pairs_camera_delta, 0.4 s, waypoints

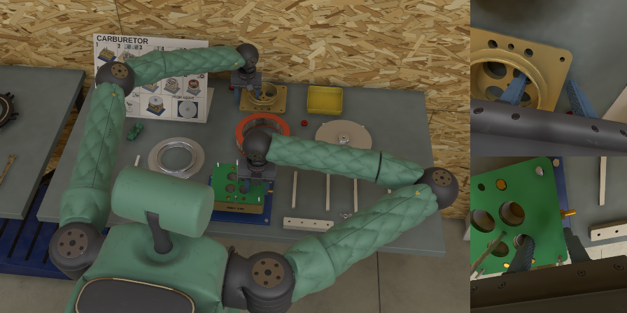R 68 104 1773, 2 65 76, 99 7 -9, 48. L 45 -218 2146, 3 65 76, -99 -7 9, 62. Base. Camera 1512, -2 -65 -76

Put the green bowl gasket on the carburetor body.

R: position x=+0 y=+0 z=+0 rotation rx=+0.0 ry=-0.1 rz=+0.0 grip=-10 | L: position x=-1 y=+5 z=+5 | base forward=+0 left=+0 turn_left=+0.0
